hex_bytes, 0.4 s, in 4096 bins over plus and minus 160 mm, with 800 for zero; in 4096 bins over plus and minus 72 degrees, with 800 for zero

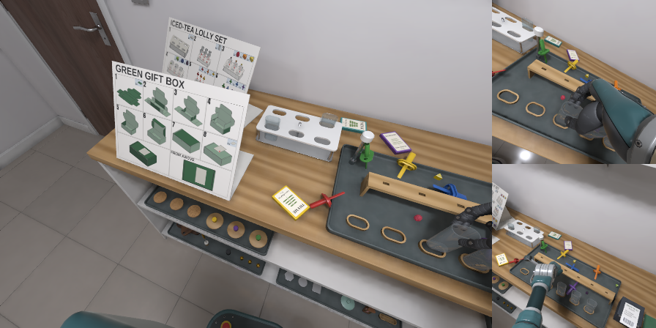R 458 451 170, -23 97 10, 39 0 92, 23, tips 15 26 124, 24 64 126, 6 65 125, -9 40 60, -21 40 54. Base. Head 15 52. Camera 1445, 0 79 62, 100 0 0

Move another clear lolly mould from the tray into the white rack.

AC78AE5F9800800800E9280080080080080080080080080080180C7EB7FC80B7F1800800800800800
